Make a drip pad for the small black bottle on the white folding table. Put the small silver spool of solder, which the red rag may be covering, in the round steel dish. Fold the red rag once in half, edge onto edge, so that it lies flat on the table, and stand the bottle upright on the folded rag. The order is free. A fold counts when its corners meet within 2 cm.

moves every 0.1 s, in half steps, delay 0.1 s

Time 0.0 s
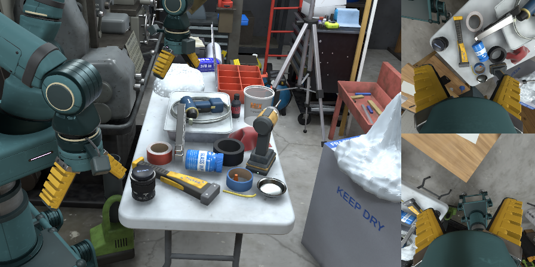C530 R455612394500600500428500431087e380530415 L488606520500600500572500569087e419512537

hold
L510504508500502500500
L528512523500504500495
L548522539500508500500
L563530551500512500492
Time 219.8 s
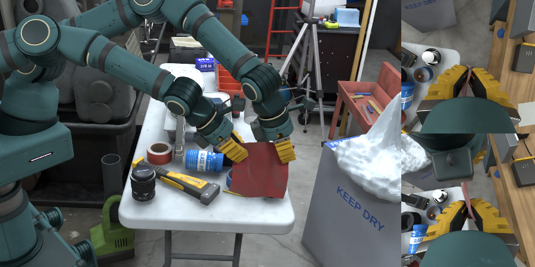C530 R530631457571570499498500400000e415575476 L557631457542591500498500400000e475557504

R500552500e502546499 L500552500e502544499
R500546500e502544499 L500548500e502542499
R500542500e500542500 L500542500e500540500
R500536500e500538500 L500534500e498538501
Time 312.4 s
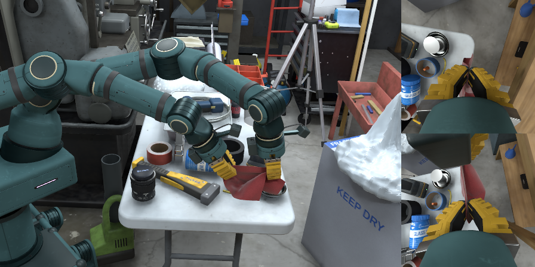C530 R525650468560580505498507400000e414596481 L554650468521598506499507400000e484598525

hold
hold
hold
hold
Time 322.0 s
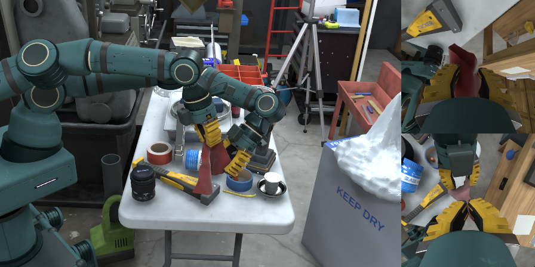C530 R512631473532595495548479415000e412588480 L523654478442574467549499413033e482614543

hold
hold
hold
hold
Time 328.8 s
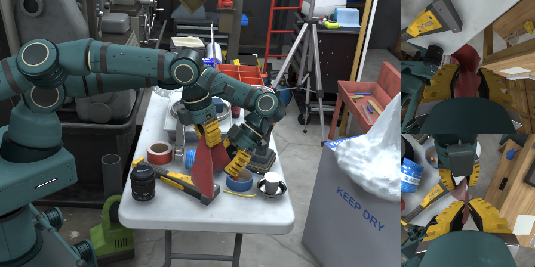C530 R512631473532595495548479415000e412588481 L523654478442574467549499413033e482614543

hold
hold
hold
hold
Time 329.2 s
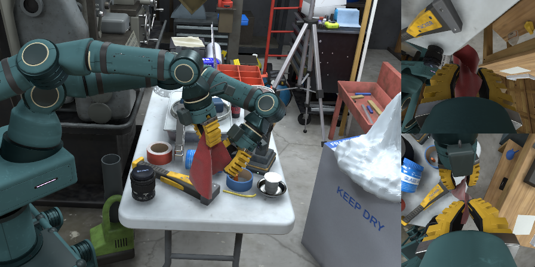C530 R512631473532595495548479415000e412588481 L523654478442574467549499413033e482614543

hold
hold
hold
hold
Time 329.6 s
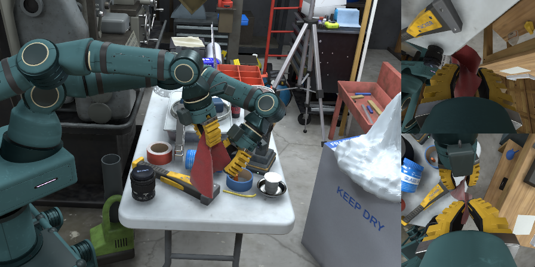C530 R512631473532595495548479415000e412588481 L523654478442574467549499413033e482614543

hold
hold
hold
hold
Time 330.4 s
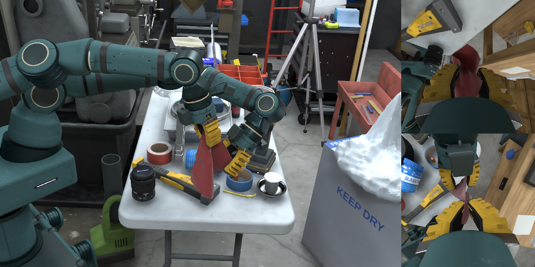C530 R512631473532595495548479415000e412588481 L523654478442574467549499413033e482614543

hold
hold
hold
hold
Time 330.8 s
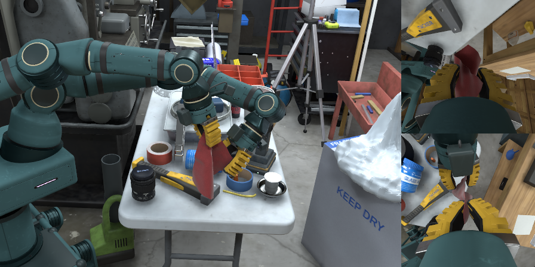C530 R512631473532594495548479415000e412588481 L523654478442574467549499413033e482614543

hold
hold
hold
hold
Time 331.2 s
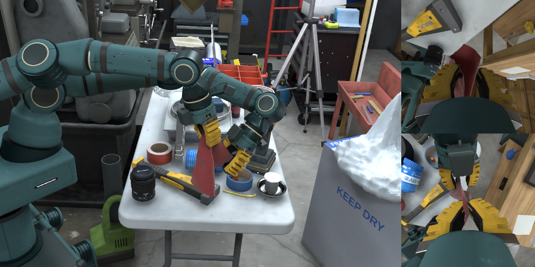C530 R512631473532595495548479415000e412588481 L523654478442574467549499413033e482614543

hold
hold
hold
hold
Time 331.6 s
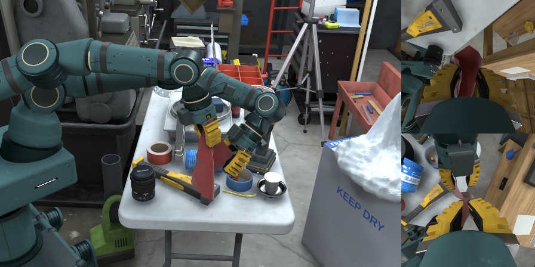C530 R512631473532594495548479415000e412588481 L523654478442574467549499413033e482614543

hold
hold
hold
hold
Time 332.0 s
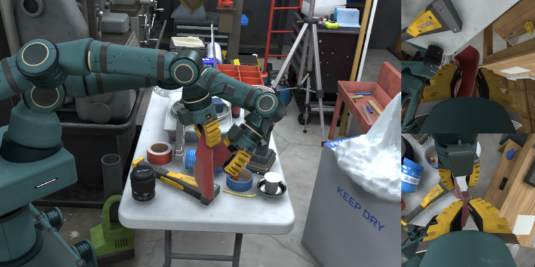C530 R512631473532594495548479415000e412588481 L523654478442574467549499413033e482614543

hold
hold
hold
hold
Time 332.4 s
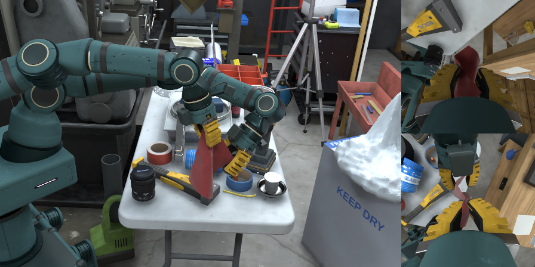C530 R512631473532594495548479415000e412588481 L523654478442574467549499413033e482614543

L505496501500500500497
L508492502500500500467
L507494500
hold
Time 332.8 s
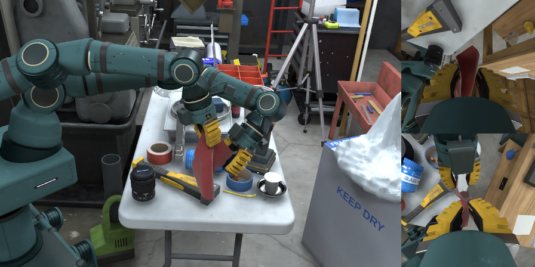C530 R512631473532594495548479415000e412588481 L524653478442574467549499413030e483613542

hold
hold
hold
hold
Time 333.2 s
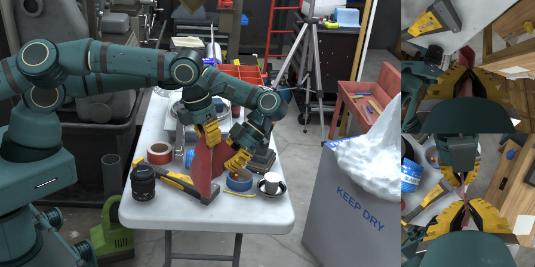C530 R512631473532594495548479415000e412588481 L525653478442574467549500413000e483613541

hold
hold
hold
hold
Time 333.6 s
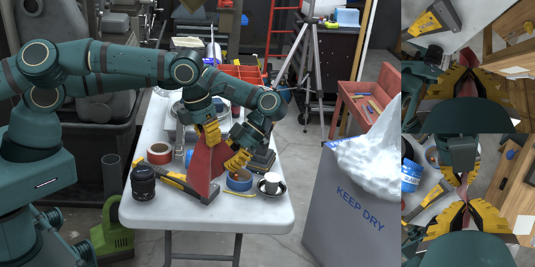C530 R512631473532594495548479415000e412588481 L525653478442574467549500413000e483614541

R502504496502504499500 L509500495502504492500
R505508492504506495500 L517502490505508485500
R506512490505508492500 L521502488505510481500
R507514489505510492500 L524502486506510478500
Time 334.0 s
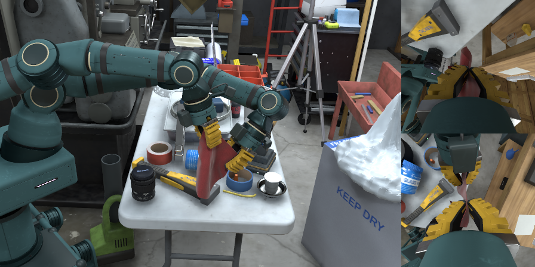C530 R513632472534594496544480413000e411588481 L527653477446579471545498411000e483612538

R509514488508512493500 L528502484506510475500
R510516485509514492500 L530502480507512473500
R510520485508514490500 L533500481507514468500
R511520487508514490500 L533500481508514467500
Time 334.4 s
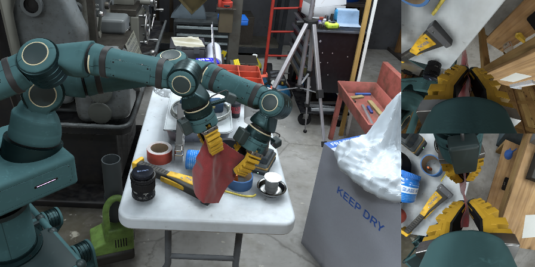C530 R514635469539592498535483408000e411588482 L533654473461589479536494407000e484608533

R512522486510516489500 L532500479508514467500
R513522483510516489500 L532498476508516467500e500486481
R514522485510514489500 L533498478508516467500e498490485
R514524485510514489500 L532498476507516465500e501488486
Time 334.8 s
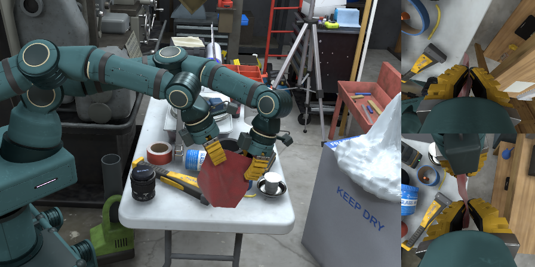C530 R517640465546589499523487403000e412589481 L540654468482598488524493403000e485605528

R516524484508516490500 L531498477507514465500
R517522485507516489500 L529496478508514467500
R515522486507514489500 L527496479508514470500
R513522487508512490500 L524496481507512473500
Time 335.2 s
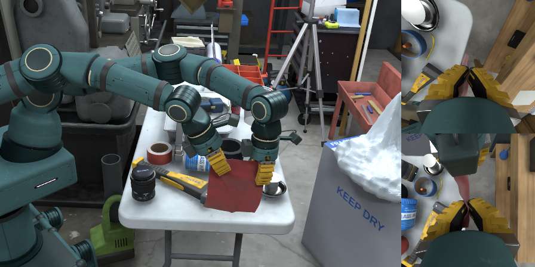C530 R521645462553585499510492401000e413592480 L547653463506600495511494401000e484601525

R514520489509512492500 L522498482507512473500
R514518489508512493500 L520496483505512474500
R513516490505510492500 L517496485506510478500
R509514492505506492500 L513498487504508484500
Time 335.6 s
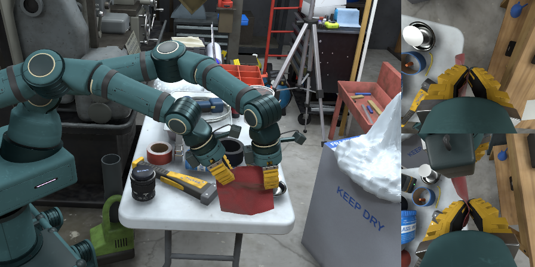C530 R524650459558581499501498400000e415595479 L552652460525597498501498400000e484599524

R504508495502504496500 L508500493501504490500
L503500498
R501500502500500500500
hold
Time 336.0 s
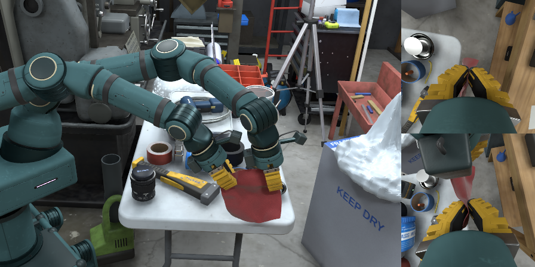C530 R525651459560580498498499400000e415596479 L553652458531595499498499400000e484598523

hold
L500500500
hold
hold
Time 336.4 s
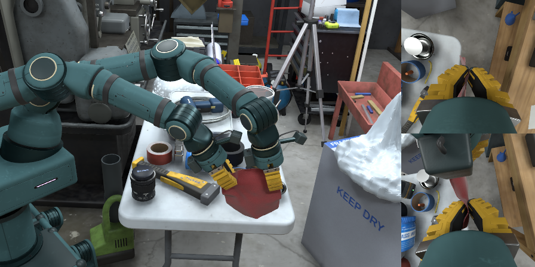C530 R525651459560580499498500400000e415596479 L553652458531595499498499400000e484598523

hold
hold
hold
hold
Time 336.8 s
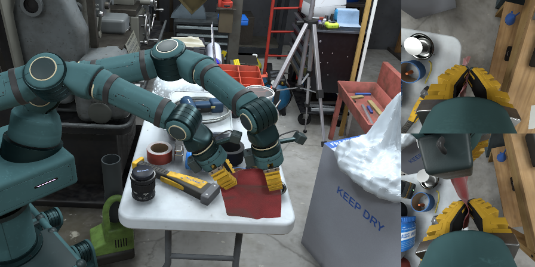C530 R525651459560580499498500400000e415596479 L553652458531595499498499400000e484598523

hold
hold
hold
hold
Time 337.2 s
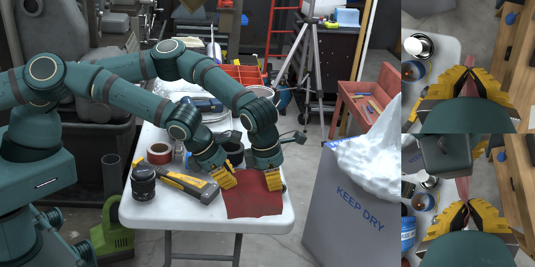C530 R525651459560580499498500400000e415596479 L553652458531595499498499400000e484598523

hold
hold
hold
hold
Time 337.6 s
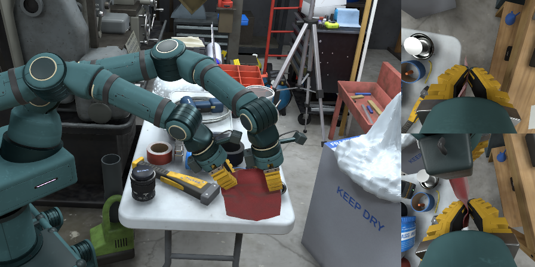C530 R525651459560580499498500400000e415596479 L553652458531595499498499400000e484598523

hold
hold
hold
hold
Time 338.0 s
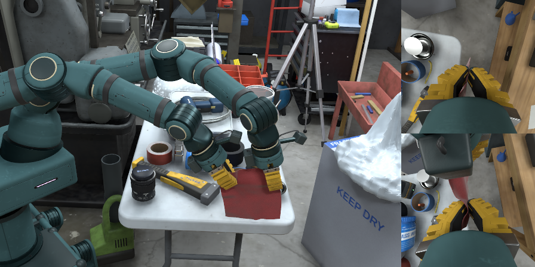C530 R525651459560580499498500400000e415596479 L553652458531595499498499400000e484598523

hold
hold
hold
hold
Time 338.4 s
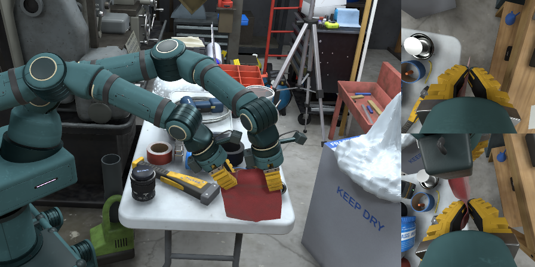C530 R525651459560580499498500400000e415596479 L553652458531595499498499400000e484598523

hold
hold
hold
hold
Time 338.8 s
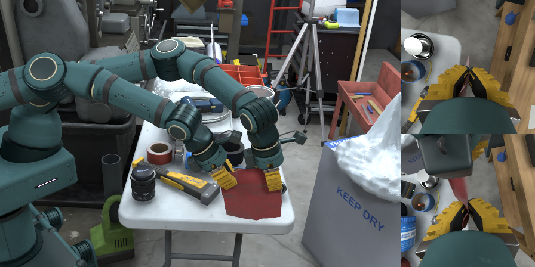C530 R525651459560580499498500400000e415596479 L553652458531595499498499400000e484598523

hold
hold
hold
hold
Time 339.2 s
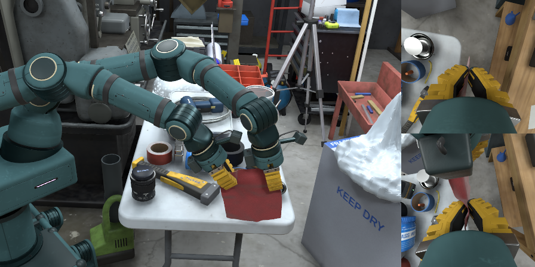C530 R525651459560580499498500400000e415596479 L553652458531595499498499400000e484598523

hold
hold
hold
hold
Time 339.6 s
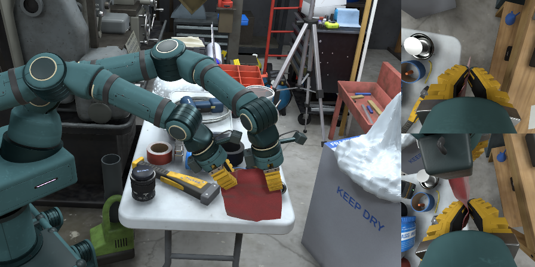C530 R525651459560580499498500400000e415596479 L553652458531595499498499400000e484598523

hold
hold
hold
hold
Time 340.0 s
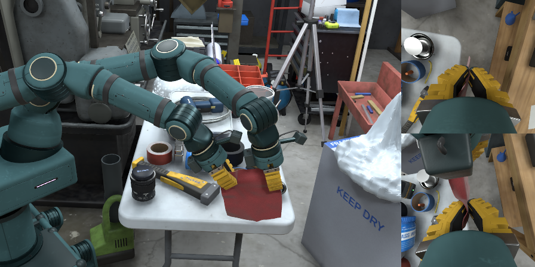C530 R525651459560580499498500400000e415596479 L553652458531595499498499400000e484598523

hold
hold
hold
hold
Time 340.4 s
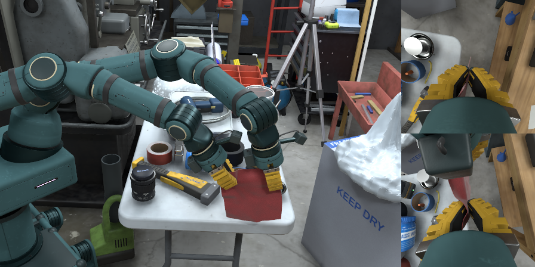C530 R525651459560580499498500400000e415596479 L553652458531595499498499400000e484598523

hold
hold
hold
hold
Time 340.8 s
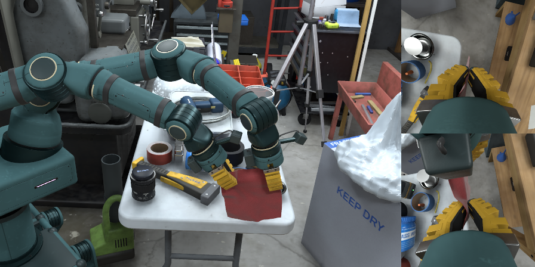C530 R525651459560580499498500400000e415596479 L553652458531595499498499400000e484598523

hold
hold
hold
hold
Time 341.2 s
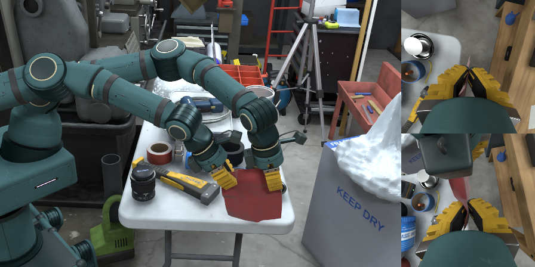C530 R525651459560580499498500400000e415596479 L553652458531595499498499400000e484598523

hold
hold
hold
hold
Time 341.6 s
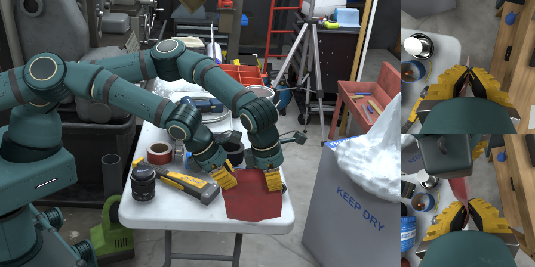C530 R525651459560580499498500400000e415596479 L553652458531595499498499400000e484598523

hold
hold
hold
hold
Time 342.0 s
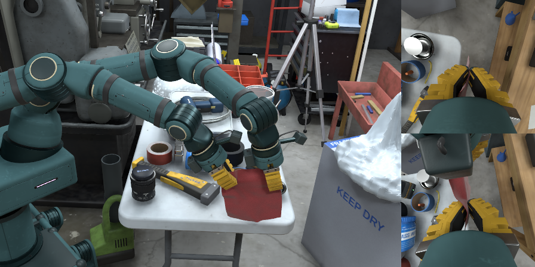C530 R525651459560580499498500400000e415596479 L553652458531595499498499400000e484598523

hold
hold
hold
hold
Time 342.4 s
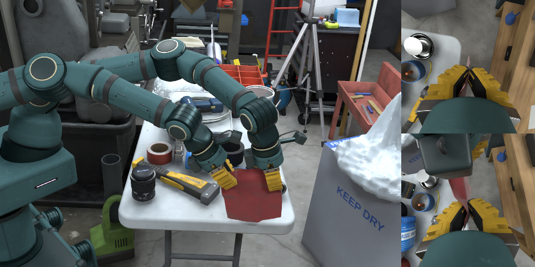C530 R525651459560580499498500400000e415596479 L553652458531595499498499400000e484598523

hold
hold
hold
hold
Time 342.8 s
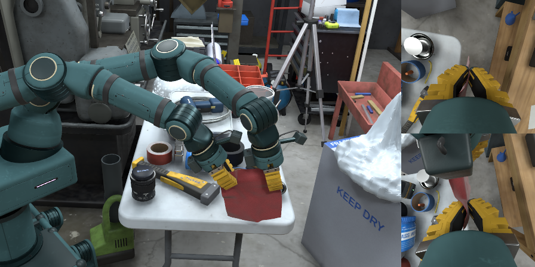C530 R525651459560580499498500400000e415596479 L553652458531595499498499400000e484598523

hold
hold
hold
hold
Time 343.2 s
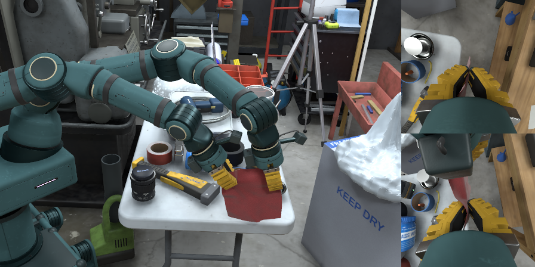C530 R525651459560580499498500400000e415596479 L553652458531595499498499400000e484598523

hold
hold
hold
hold
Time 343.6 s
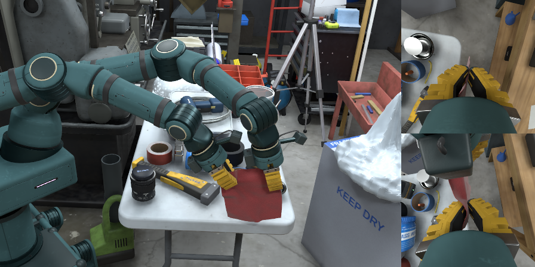C530 R525651459560580499498500400000e415596479 L553652458531595499498499400000e484598523

hold
hold
hold
hold
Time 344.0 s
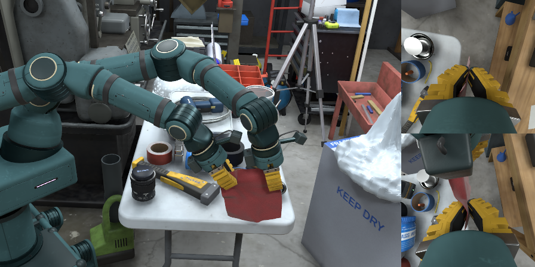C530 R525651459560580499498500400000e415596479 L553652458531595499498499400000e484598523

hold
hold
hold
hold
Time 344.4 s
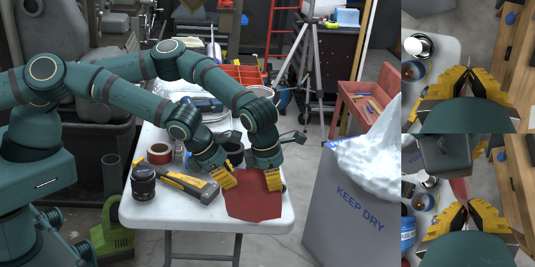C530 R525651459560580499498500400000e415596479 L553652458531595499498499400000e484598523

hold
hold
hold
hold
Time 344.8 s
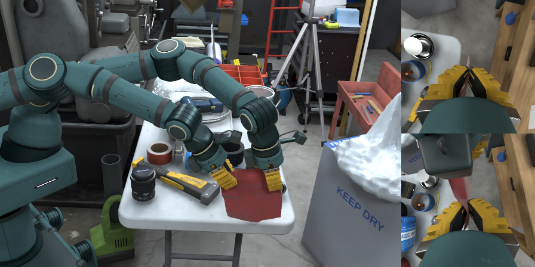C530 R525651459560580499498500400000e415596479 L553652458531595499498499400000e484598523

hold
hold
hold
hold
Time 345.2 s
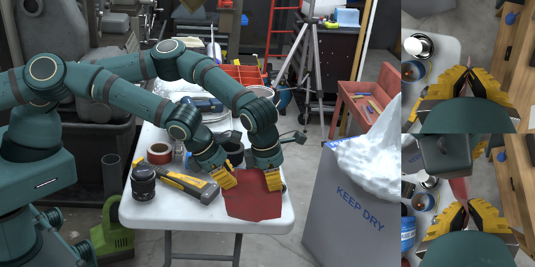C530 R525651459560580499498500400000e415596479 L553652458531595499498499400000e484598523

hold
hold
hold
hold
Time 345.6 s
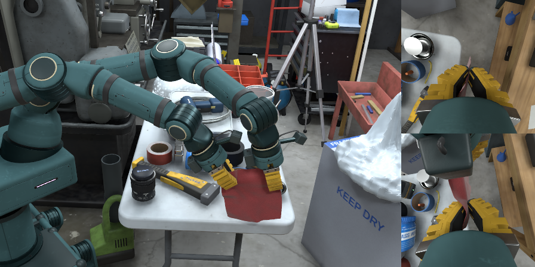C530 R525651459560580499498500400000e415596479 L553652458531595499498499400000e484598523

hold
hold
hold
hold
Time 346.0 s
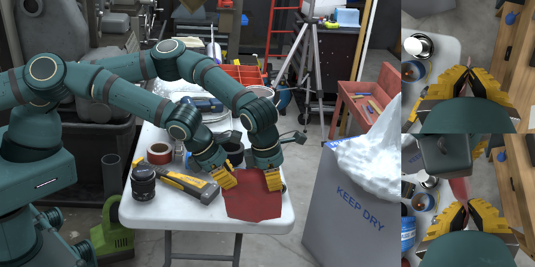C530 R525651459560580499498500400000e415596479 L553652458531595499498499400000e484598523

hold
hold
hold
hold
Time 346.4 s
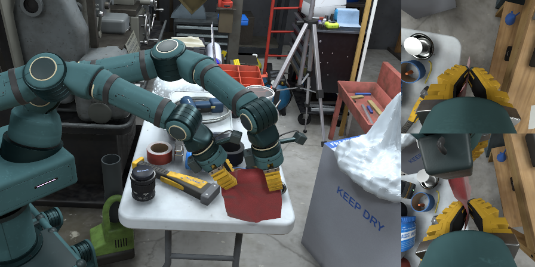C530 R525651459560580499498500400000e415596479 L553652458531595499498499400000e484598523

hold
hold
hold
hold
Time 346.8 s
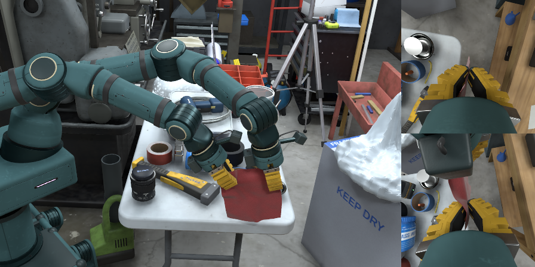C530 R525651459560580499498500400000e415596479 L553652458531595499498499400000e484598523

hold
hold
hold
hold
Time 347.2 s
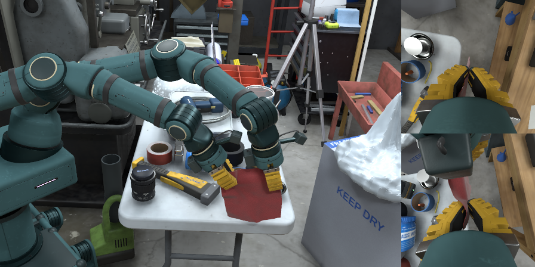C530 R525651459560580499498500400000e415596479 L553652458531595499498499400000e484598523

hold
hold
hold
hold
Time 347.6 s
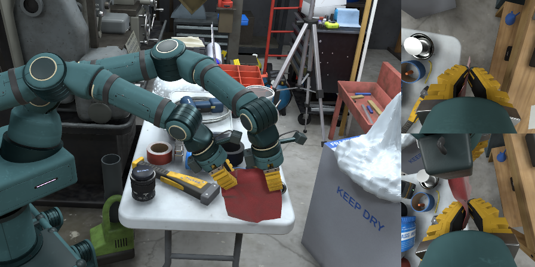C530 R525651459560580499498500400000e415596479 L553652458531595499498499400000e484598523

hold
hold
hold
hold
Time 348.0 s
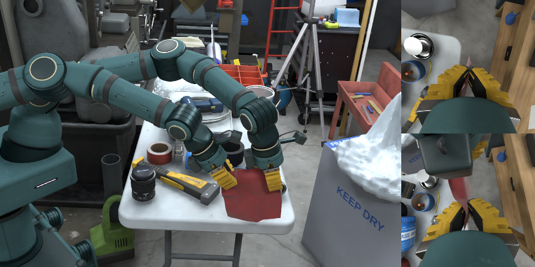C530 R525651459560580499498500400000e415596479 L553652458531595499498499400000e484598523

hold
hold
hold
hold
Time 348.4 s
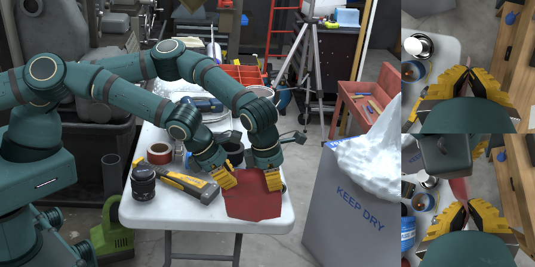C530 R525651459560580499498500400000e415596479 L553652458531595499498499400000e484598523

hold
hold
hold
hold
